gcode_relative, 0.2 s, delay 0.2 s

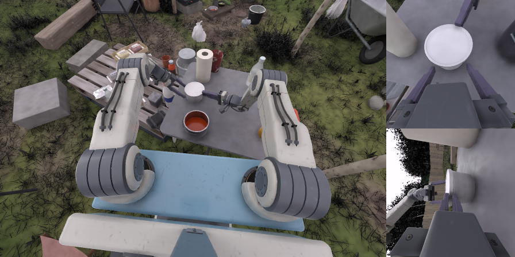R 833 -4 75, 41 89 -20, -9 -18 -98, 9. L 856 124 58, 6 -67 -74, -100 -9 0, 80. Camera 224 6 752, 47 4 -88, 10 -100 0

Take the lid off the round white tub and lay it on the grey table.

T1 G91 G1 X-0.2 Y1.9 Z15.1 A0.0 B0.0 C0.0 S0.3
T2 G91 G1 X0.1 Y15.9 Z24.5
